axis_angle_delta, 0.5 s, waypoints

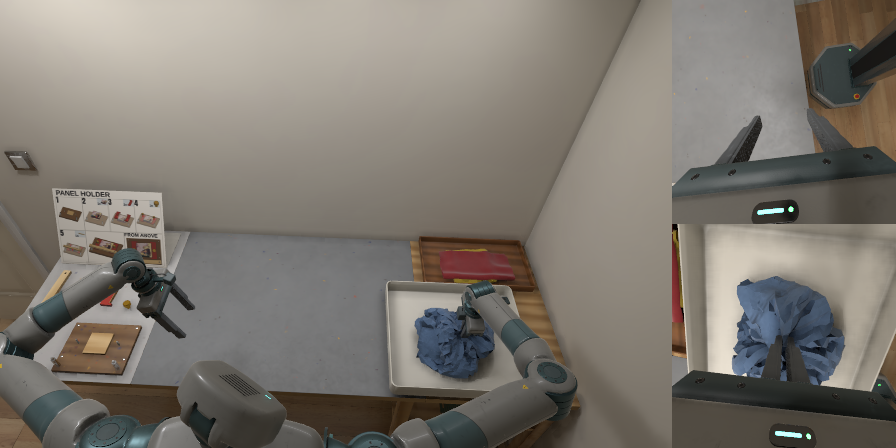R 624 -575 86, 14 -6 -99, -99 -2 -14, 9. L 510 290 245, 1 -34 -94, -100 -1 0, 84. Base. Camera -176 -174 1349, 71 3 -70, 6 -100 2

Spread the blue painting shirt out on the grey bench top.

right position: 0.4 0.2 6.8; rotation: 0.46 -0.83 0.32 1.8; gripper: 0.7
left position: 0.0 0.0 0.0
base: 0.0 0.0 0.0
